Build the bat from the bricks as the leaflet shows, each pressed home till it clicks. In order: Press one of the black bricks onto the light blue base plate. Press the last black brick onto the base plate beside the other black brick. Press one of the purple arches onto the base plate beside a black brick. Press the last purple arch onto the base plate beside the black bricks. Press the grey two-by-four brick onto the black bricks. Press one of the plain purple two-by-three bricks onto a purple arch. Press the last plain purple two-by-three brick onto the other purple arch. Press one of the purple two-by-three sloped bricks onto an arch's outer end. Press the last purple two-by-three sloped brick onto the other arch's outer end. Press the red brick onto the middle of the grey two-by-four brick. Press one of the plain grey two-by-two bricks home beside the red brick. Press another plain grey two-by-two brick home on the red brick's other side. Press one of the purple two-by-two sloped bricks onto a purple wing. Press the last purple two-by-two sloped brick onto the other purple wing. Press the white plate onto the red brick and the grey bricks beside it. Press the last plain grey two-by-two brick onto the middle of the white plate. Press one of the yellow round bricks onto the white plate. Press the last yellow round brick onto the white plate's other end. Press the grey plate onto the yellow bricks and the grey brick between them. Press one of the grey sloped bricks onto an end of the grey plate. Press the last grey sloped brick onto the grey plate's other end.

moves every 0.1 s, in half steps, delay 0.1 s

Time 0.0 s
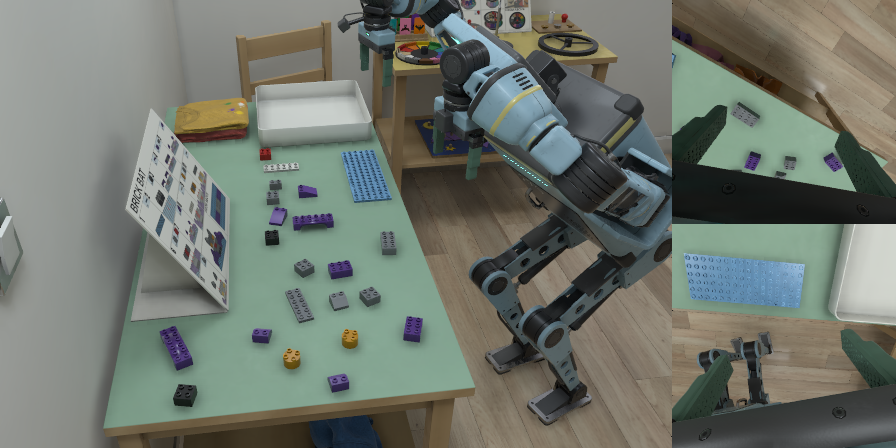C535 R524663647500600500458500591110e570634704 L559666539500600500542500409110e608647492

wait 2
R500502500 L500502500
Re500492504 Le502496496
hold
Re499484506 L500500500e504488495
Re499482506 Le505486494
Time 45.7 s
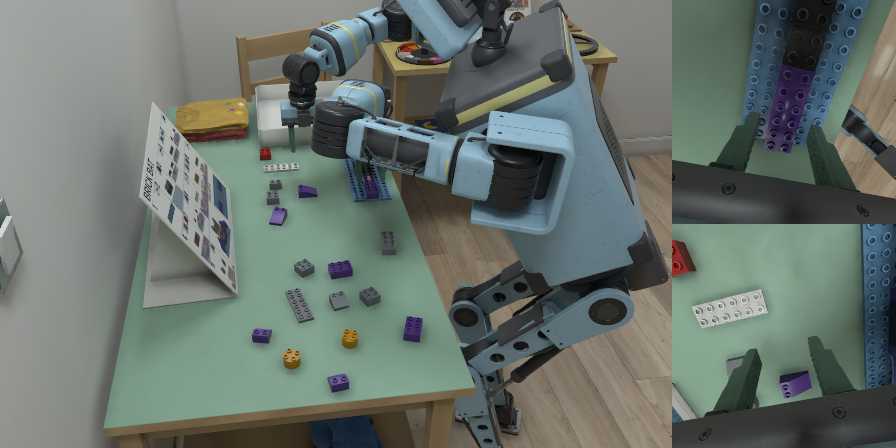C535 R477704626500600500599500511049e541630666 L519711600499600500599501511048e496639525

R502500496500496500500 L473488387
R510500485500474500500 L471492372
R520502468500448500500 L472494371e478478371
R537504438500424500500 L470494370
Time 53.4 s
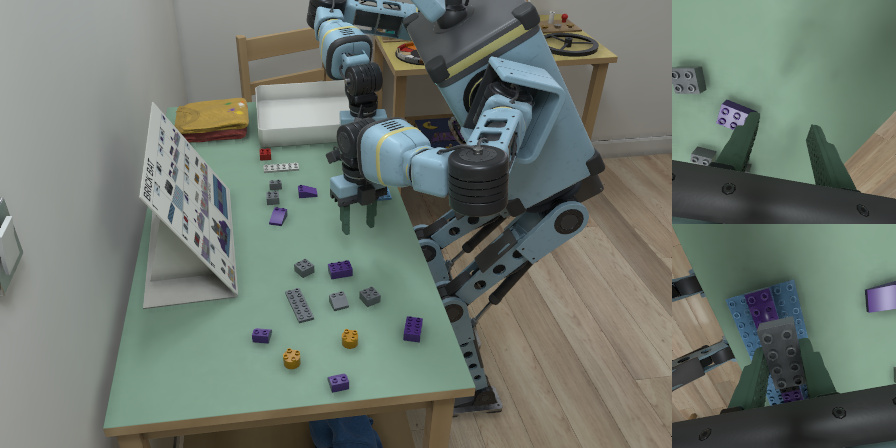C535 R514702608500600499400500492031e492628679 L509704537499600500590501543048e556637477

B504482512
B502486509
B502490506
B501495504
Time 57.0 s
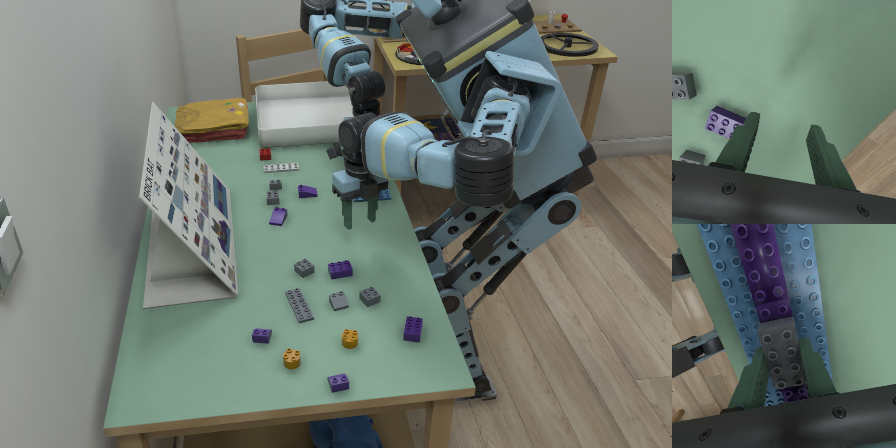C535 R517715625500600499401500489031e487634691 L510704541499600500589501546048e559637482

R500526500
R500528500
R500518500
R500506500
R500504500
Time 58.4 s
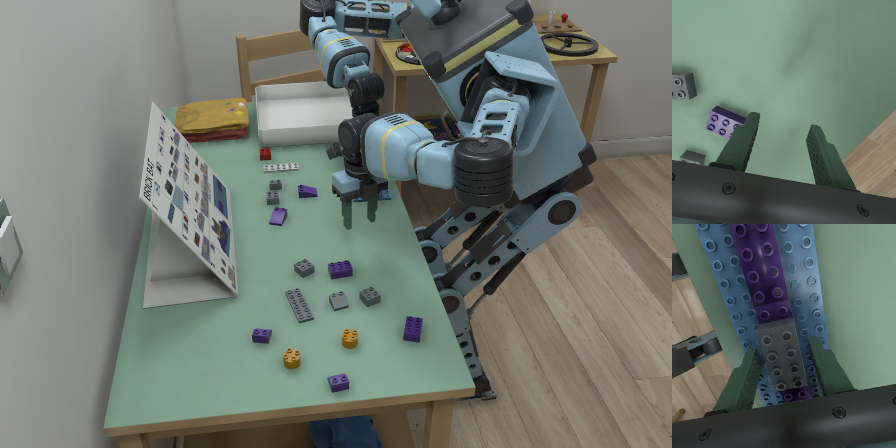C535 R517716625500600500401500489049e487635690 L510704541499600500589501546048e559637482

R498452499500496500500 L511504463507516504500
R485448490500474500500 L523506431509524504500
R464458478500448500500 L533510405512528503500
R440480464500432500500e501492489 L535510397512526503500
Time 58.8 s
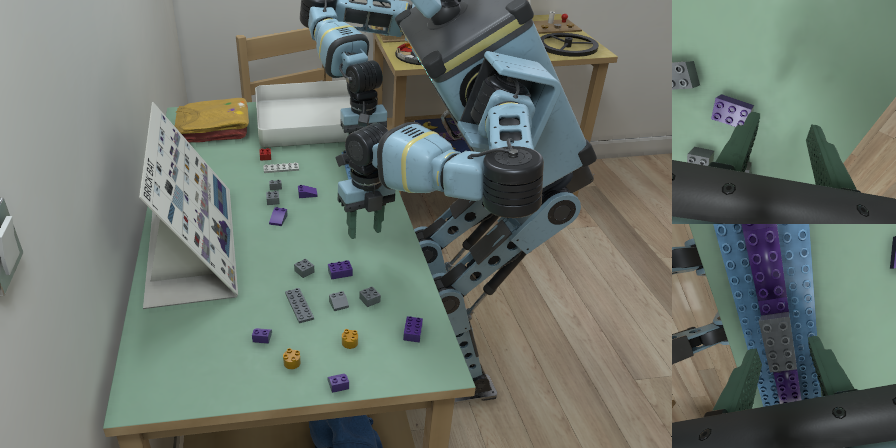C535 R515707623500600500403500476049e487630692 L514705530497600505594501533048e571641479

R420498454500424500500e499504475 L532508402510526503500
R409508449500420500500e496516471 L531508406510526503500
R407510448499418502500e496524467 L531510406511524501500
R412510448499416502500e497526461 L531508406511524501500
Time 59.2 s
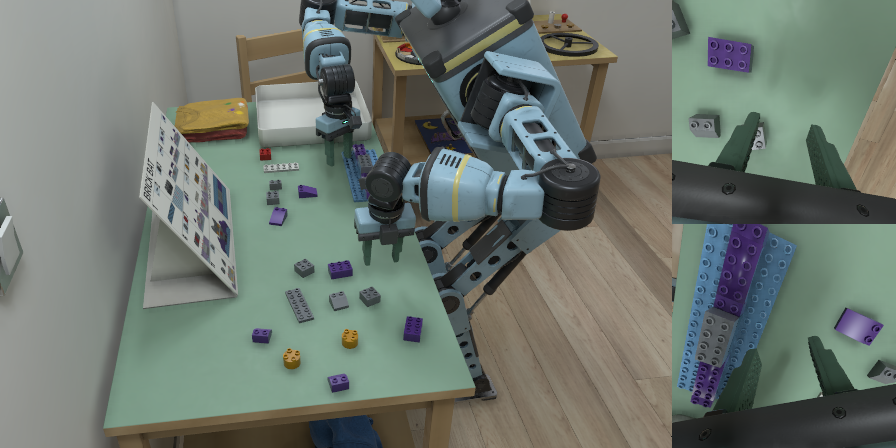C535 R497706613501600500431501428049e487631688 L521707509497599515599501515048e595647479

R419512451499412502500e499524457 L534508403511526501500
R428518456500410500500e501524458 L535508401511528501500
R449520468499422502500 L535508406512528499500
R474526485499442502500 L532510416512530499500
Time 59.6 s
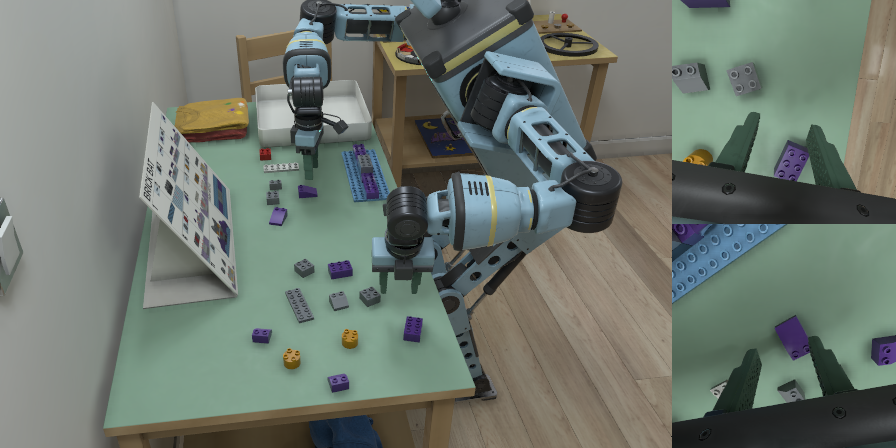C535 R481709603501600500489501401049e487636679 L528708488500597524600501496048e604650481

R491520496499466502500 L524512438510526498500e494502499
R498512499500486500500 L513514464507520499500
L505512485503512499500
hold
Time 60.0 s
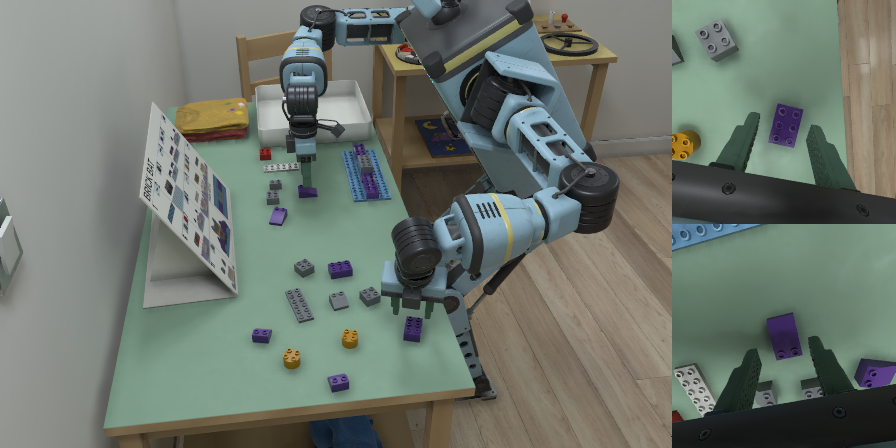C535 R479712602501600500510500401049e487640676 L533711476505595530598501479048e604650480

L500502500
hold
hold
R500510500 L500510500
R503528499500498500500 L502528501
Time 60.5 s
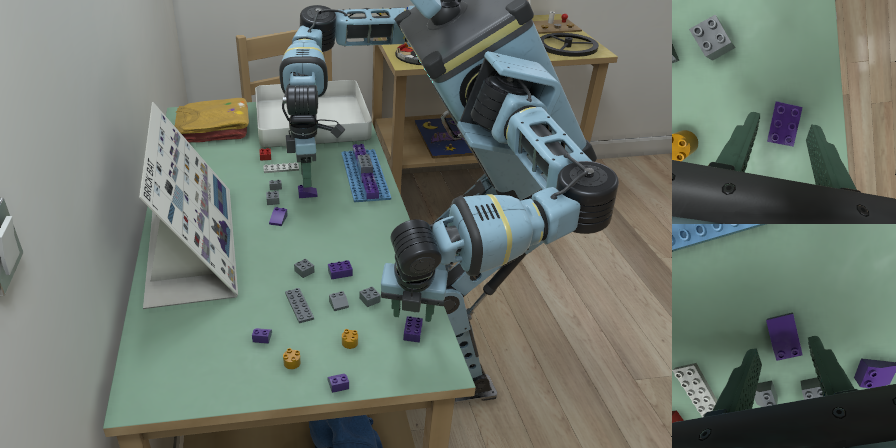C535 R479712602501600500510500401049e487640676 L533711476506595530598501478048e603650480

R503538499 L502538501
R503536499 L503536499
R500526500 L503526499
R500518500 L500518500
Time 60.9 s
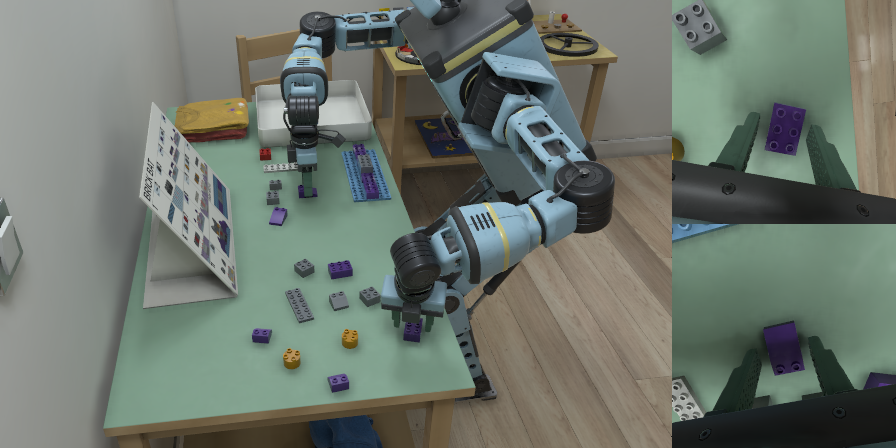C535 R479720602501600501511500401049e487645675 L534719476506595530598501478048e602649480

R500510500 L500510500
hold
hold
R500500500500500500460 L500500500500500500460
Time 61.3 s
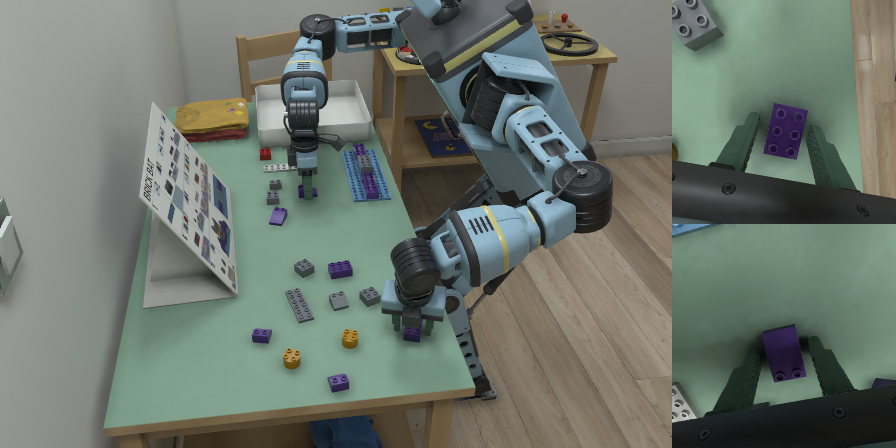C535 R479722602501600500511500401049e487646675 L534721476506595530598501478048e602649480

R500500500500500500460 L500500500500500500460
R500500500500500500460 L500500500500500500460
R500500500500500500469 L500500500500500500468
hold
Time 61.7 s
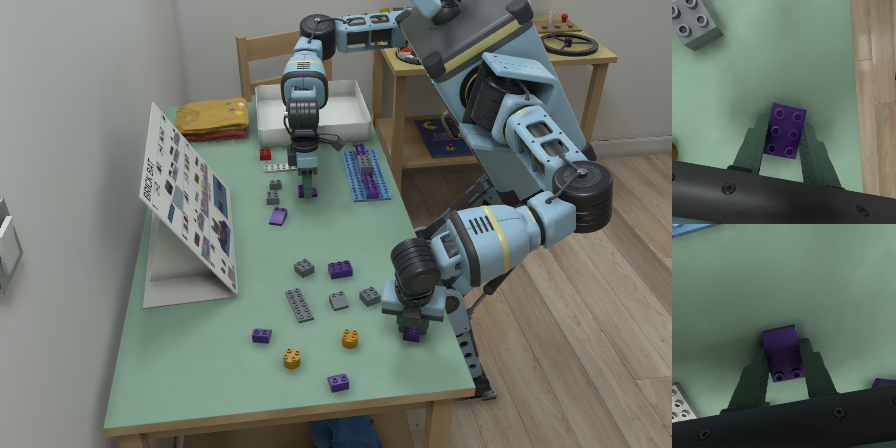C535 R479722602501600500511500401031e487646675 L534721476506595530598501478031e602649480

R500496500 L500488500
R500490500 L500470500
R500478500499506502500e500480504 L497442510500498500500
R500466500500518500500e500474504 L492414525500494500500e513508504
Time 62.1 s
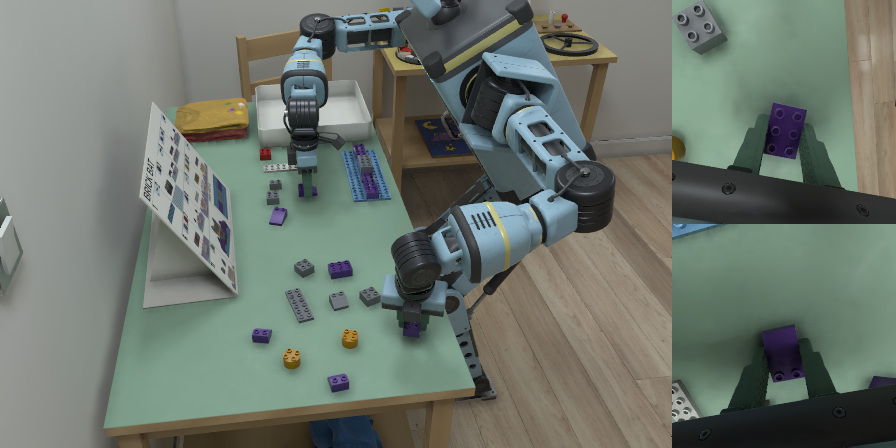C535 R479720602501600500511500401031e487645675 L534716476506595530598501478031e603649480

R494456504500542500500e499472506 L483424558500494500500e505508503
R482448505500570500500e500470509 L472462598501494498500e492500498
R467444508500586500500e500468509 L466490624501494498500e478496496
R454450511500588500500e501472507 L463498631502494501500
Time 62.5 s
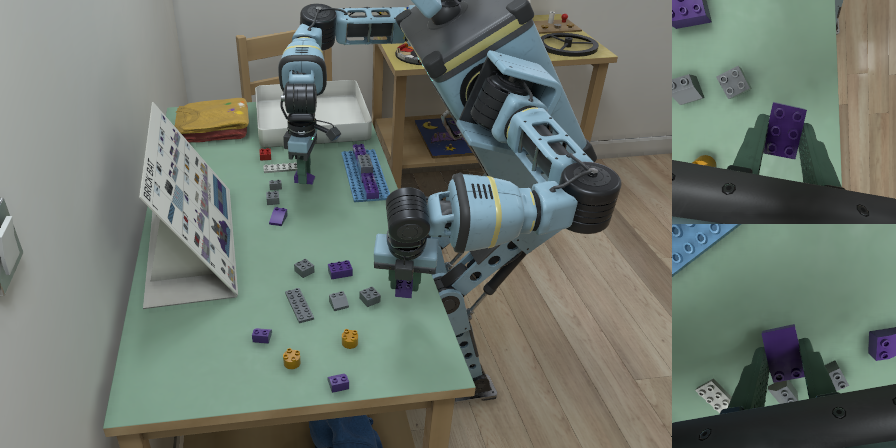C535 R477710602500600500472500404031e487639677 L529704492505595530599500483031e604650480

R452460512500588500500e501478503 L463500631502494501500
R453466510500588500500e502480501 L463498631502492501500
R458474508500588500500e503482499 L463500629502492501500
R465480507500588500500e502488496 L463500626502494501500
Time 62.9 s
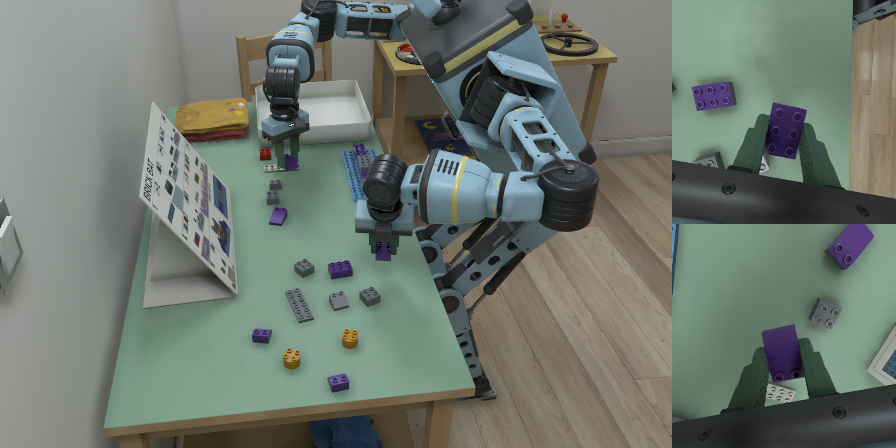C535 R467701605500600500419500442031e487634678 L521703519503595530599500488031e594647479

R476484504500576500500e502490496 L462500628502494501500
R486492502500554500500e503494499 L463500629502494501500
R493496501500530500500 L465500630502494501500
L467500631502492501500
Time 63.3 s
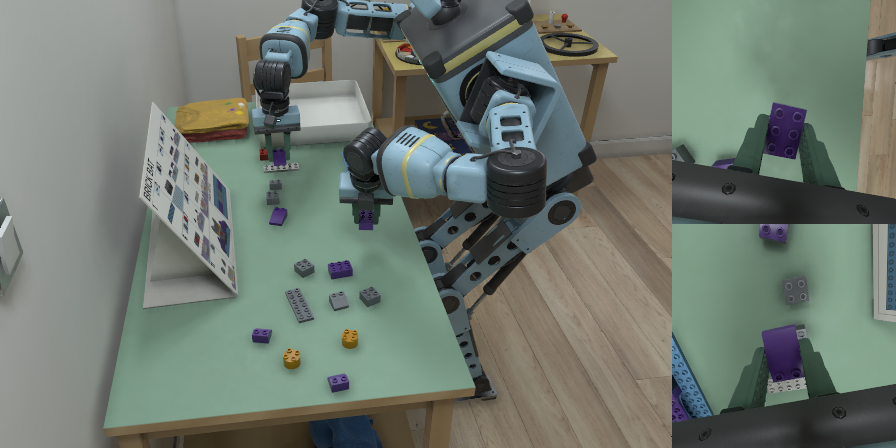C535 R462699606500600500401500487031e488632677 L513703547502595530600500492031e572641479

R499500502500502500500 L470500630502492501500
L475498633502494501500e371476559
R500500500 L481496633502494501500e375472573
L489494635502494501500e380474590
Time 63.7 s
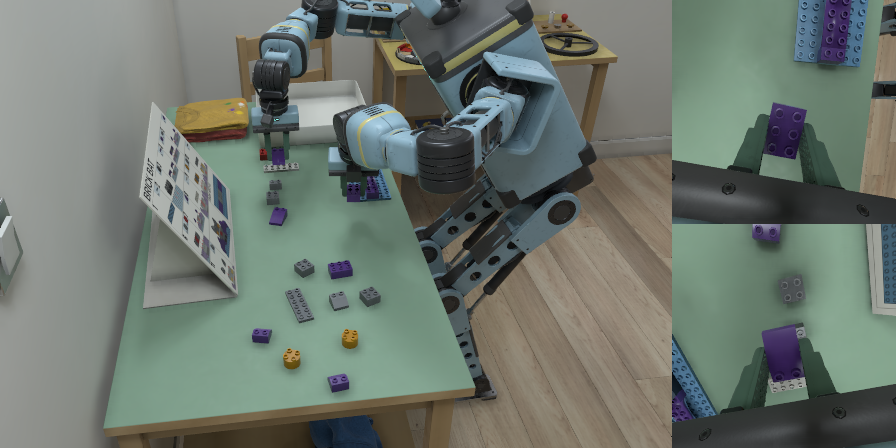C535 R462699606500600500401500489031e488632677 L507703578500595530600501498031e537633493

L498492635502494501500
L506488634502494501500
L514486631502492501500
L523488631502492501500e424484623
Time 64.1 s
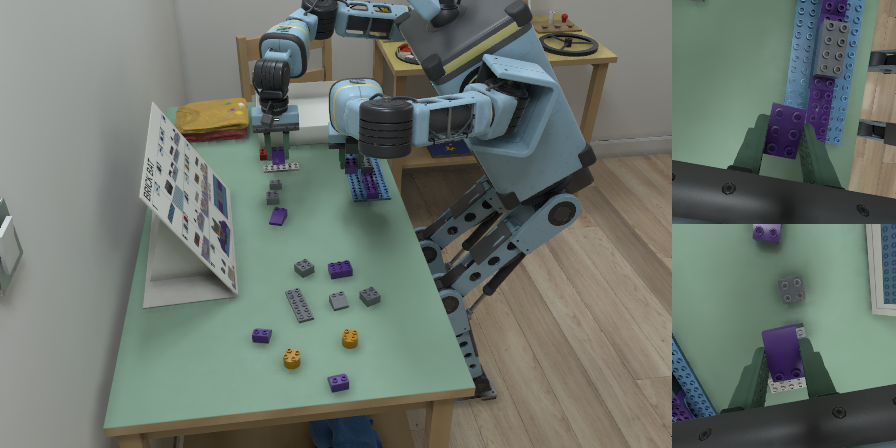C535 R462698606500600500401500489031e488632677 L508701603499595530600501502031e520630509

L526488629502494501500e438482628
L528488629502494501500e449484631
L526506611500494500500e462500617
L519528587502494501500e474516594
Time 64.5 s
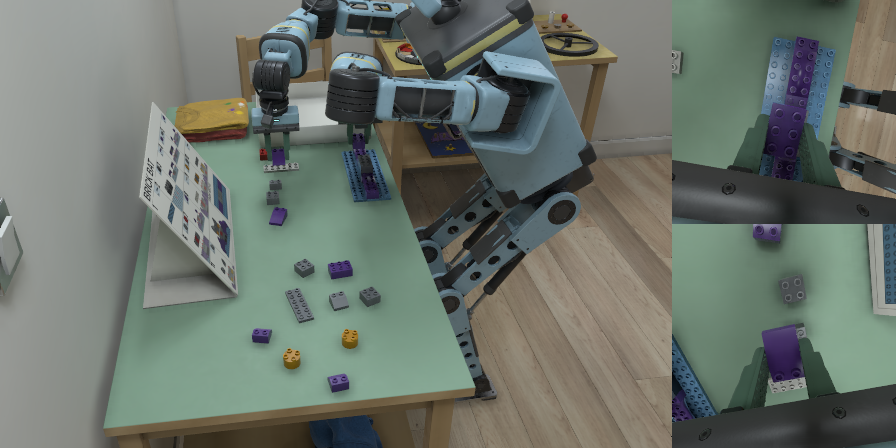C535 R462699606500600500401500489031e488632677 L513698631497595530600501507031e506627537

L510550552502494501500e483532563
L504556520e491534531
L499548502e495530511
L498530499e497518501
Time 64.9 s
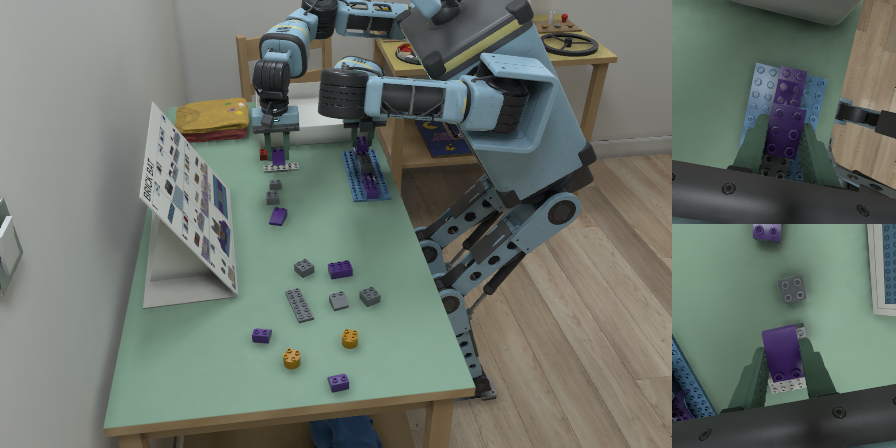C535 R462699606500600500401500489031e488632677 L515709640496595530599501510031e502632552

L500516500
L500506500
hold
hold
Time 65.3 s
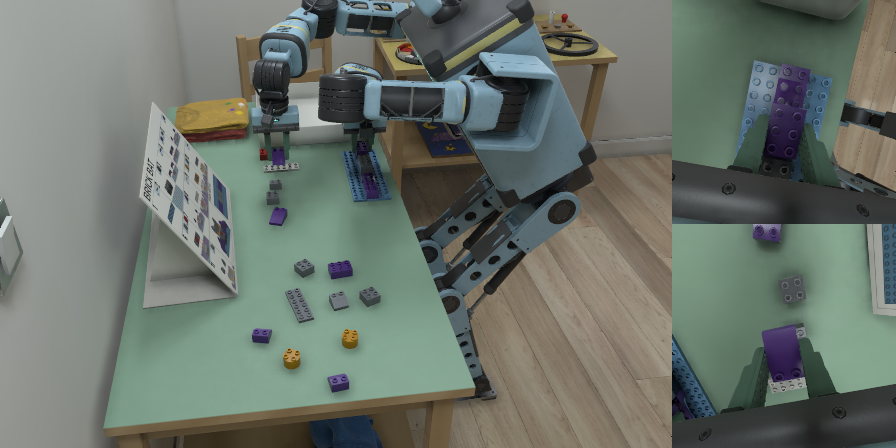C535 R462699606500600500401500489031e488631677 L515712640495595530599501510031e501635552

L499500497
L500502496
L501504494501498498500
L501506494
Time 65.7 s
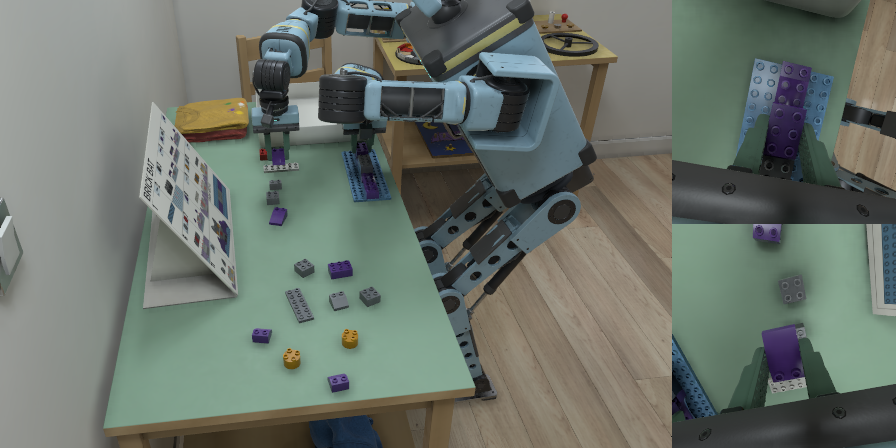C535 R462698606500600500401500489031e488631677 L515712640495595530599501511031e501635552

L503506495
hold
L500502500
hold
L500502500
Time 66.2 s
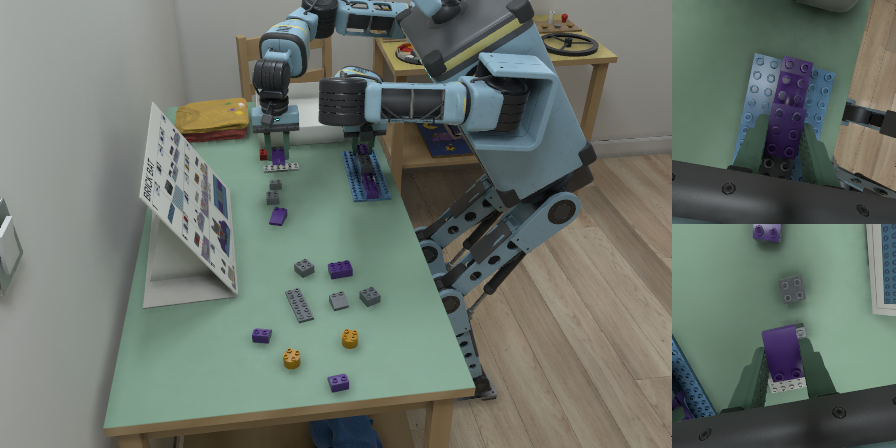C535 R462698606500600500401500489031e488631677 L516713639496595531599501511031e502636551

L500502500
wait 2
L500508500
L500514500
L500520500
L500524500498500499500
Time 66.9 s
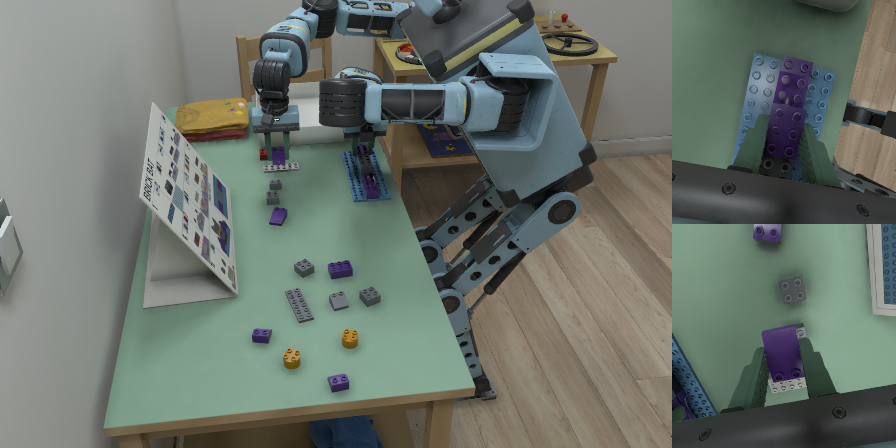C535 R462698606500600500401500489031e488631677 L516714639496595531599501511031e501636551

L500522500
hold
L500514500
L500504500
L500502500
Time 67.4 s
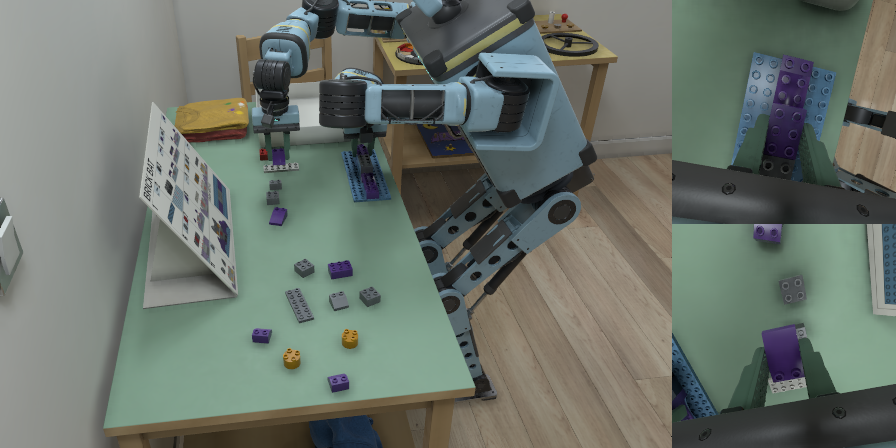C535 R462699606500600500401500489031e488631677 L516714639496595531599501511031e501637551

hold
hold
hold
L500502500498500499518
hold
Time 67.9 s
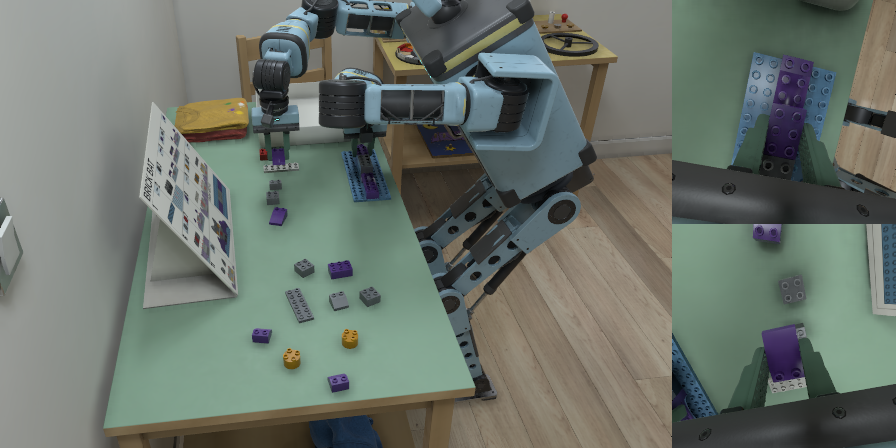C535 R462698606500600500401500489031e488631677 L516714639496595531599501511031e501637551

hold
hold
L500494500
L500474500
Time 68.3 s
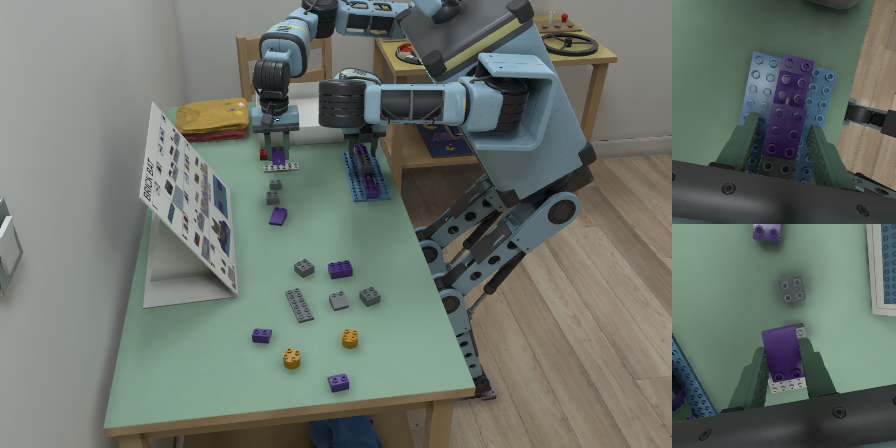C535 R462698606500600500401500489031e488631677 L516714639496595530599500511049e501637551

Re500502500 L499454497499502502500e504464493
L497452479497510501500e507460477
Re500498500 L496462454496520500500e513468451
L490482415494530499500e522482419
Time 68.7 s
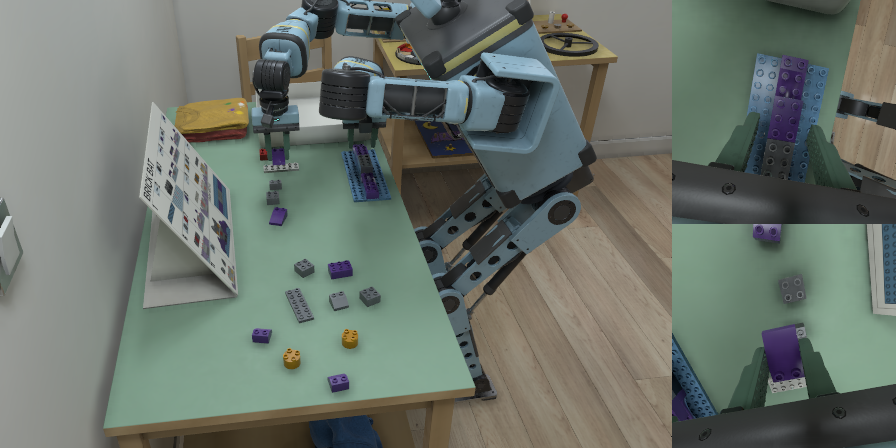C535 R462698606500600500401500489031e488631677 L515705634498596529600501503049e503629545

L487500382492538498500e533492392
L483504367491542500500
L483504367490542502500
L483506367490542502500
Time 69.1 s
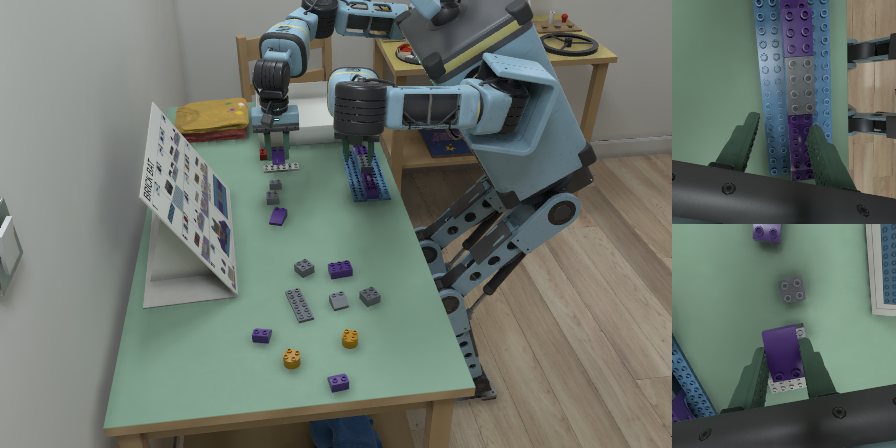C535 R462698606500600500401500489031e488631677 L512705611504597523597501478049e509628527

L481506366490540502500e567500404
L480506363489542504500e573498411
L480506363491542505500e579504416
L477508364491542505500
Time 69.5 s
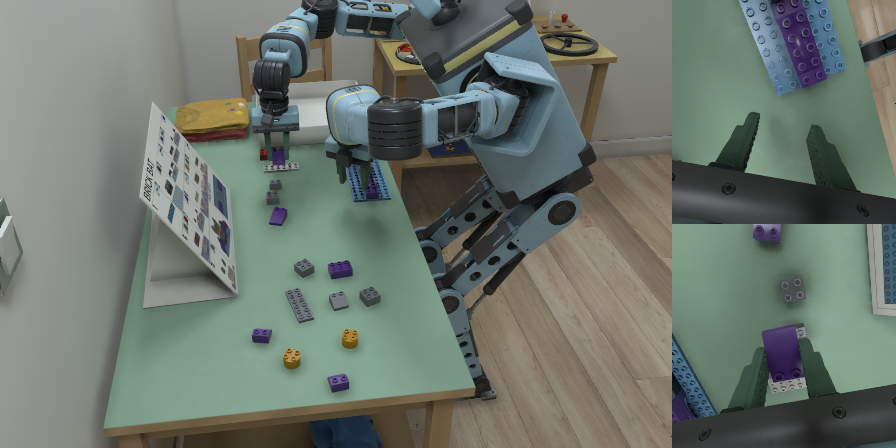C535 R462698606500600500401500489031e488631677 L508706582508599515586501449049e524629505

L479510365490540506500
L477508366490540506500
L477508364492542507500e578514454
L477506366492542507500e578512458
